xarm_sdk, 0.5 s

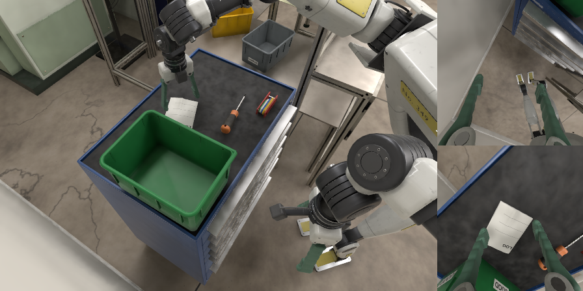R 716 -376 57, 0 0 -100, -95 -30 0, 105. L 503 176 126, 0 0 -100, -38 -93 0, 124. Camera 748 313 780, -14 -54 -83, -97 22 1
right.set_servo_cartesian([715.8, -375.5, 57.3, 179.9, 0.2, -72.5])
right.set_gripper_position(716)
left.set_servo_cartesian([502.6, 175.8, 126.3, 179.8, 0.1, -22.2])
left.set_gripper_position(850)

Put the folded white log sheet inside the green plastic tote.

right.set_servo_cartesian([716.7, -362.7, 58.3, 180.3, -0.2, -50.5])
right.set_gripper_position(751)
left.set_servo_cartesian([502.5, 175.8, 126.2, 179.8, 0.1, -22.2])
